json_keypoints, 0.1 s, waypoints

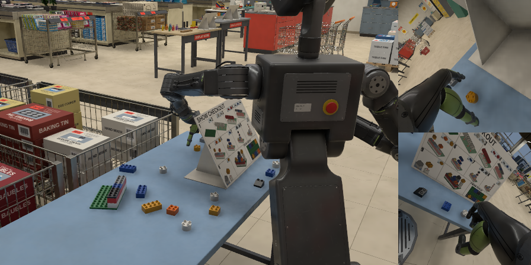R 311 -118 99, 0 0 -100, 71 71 0, 26, tips 16 18 106, 16 76 108, 6 43 74, -10 40 67, -21 39 60. L 609 254 48, 0 0 -100, -60 80 0, 96, tips 15 11 123, 24 -104 125, 6 -105 126, -10 -40 66, -21 -39 60. Base. Camera -1139 473 748, 93 -12 -35, -12 -99 2
{"right": {"points": [311.1, -118.3, 218.9, 294.3, -134.4, 98.9, 327.0, -101.8, 98.8], "thumb": [16.0, 18.4, 106.3], "index": [16.4, 75.8, 107.6], "middle": [6.4, 43.3, 74.1], "ring": [-10.2, 40.4, 66.5], "little": [-21.2, 38.7, 59.7]}, "left": {"points": [609.3, 253.3, 168.4, 574.0, 300.1, 48.6, 644.0, 207.5, 48.1], "thumb": [14.8, 11.0, 123.3], "index": [23.6, -104.1, 124.9], "middle": [6.2, -105.2, 125.6], "ring": [-10.1, -40.4, 66.1], "little": [-21.5, -38.8, 59.9]}, "base": [0.0, 0.0, 0.000]}

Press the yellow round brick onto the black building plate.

{"right": {"points": [311.1, -118.2, 218.8, 294.4, -134.7, 98.8, 327.4, -101.8, 98.7], "thumb": [16.9, 17.7, 106.0], "index": [16.4, 75.9, 107.6], "middle": [6.4, 43.3, 74.2], "ring": [-10.3, 40.4, 66.5], "little": [-21.8, 39.4, 59.0]}, "left": {"points": [609.6, 254.0, 166.1, 579.4, 294.1, 46.3, 639.2, 215.0, 45.8], "thumb": [14.9, -1.7, 124.3], "index": [23.8, -92.8, 125.8], "middle": [6.2, -94.0, 125.6], "little": [-21.7, -38.9, 60.4]}, "base": [-0.3, 0.0, 0.001]}
